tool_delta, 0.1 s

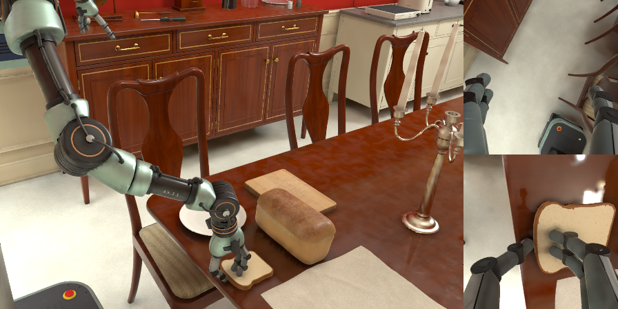R 37 804 877, 13 99 10, 79 -17 58, 20, tips 0 -18 145, 12 18 147, -12 18 147. L -494 447 1787, 19 90 39, 86 4 -51, 126, tips 0 75 145, 12 -74 147, -12 -74 147. Camera 1584, 2 47 88, 100 -5 0

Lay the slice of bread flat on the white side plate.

R500499502500500500495t500504500i500496500m500495500 L500501500500500500500
